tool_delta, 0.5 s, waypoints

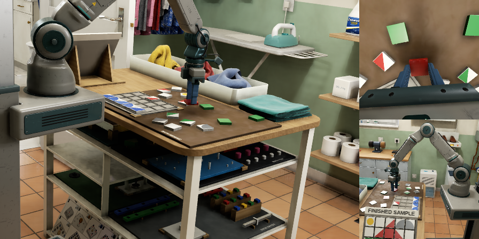R 83 465 1747, 0 100 0, 29 0 -96, 41. Base. Camera 523, 3 30 95, 100 -8 0

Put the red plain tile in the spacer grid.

R382415481500499462495 B500500500
